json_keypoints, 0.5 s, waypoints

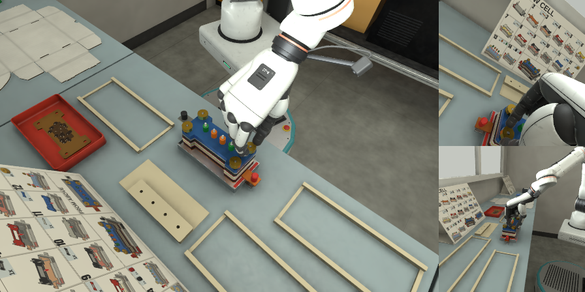R 393 515 101, 0 1 -100, 99 13 0, 7, tips 20 47 176, 23 87 178, 9 63 89, -14 60 80, -31 60 72. Base. Camera 632 753 561, -32 -48 -82, -85 53 2
{"arm": {"points": [392.8, 514.0, 220.8, 379.0, 513.2, 100.8, 406.0, 516.7, 100.8], "thumb": [19.6, 46.6, 175.9], "index": [23.0, 86.8, 177.6], "middle": [9.5, 63.4, 89.3], "ring": [-14.0, 60.1, 79.9], "little": [-31.1, 59.8, 72.2]}, "base": [0.0, 0.0, 0.000]}

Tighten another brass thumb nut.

{"arm": {"points": [391.9, 514.3, 219.9, 382.4, 513.1, 99.9, 402.3, 514.5, 99.9], "thumb": [21.4, 48.6, 175.0], "index": [22.5, 84.6, 176.6], "middle": [9.5, 64.4, 88.3], "ring": [-14.2, 60.4, 79.7], "little": [-30.3, 59.0, 72.9]}, "base": [0.0, -0.1, 0.000]}
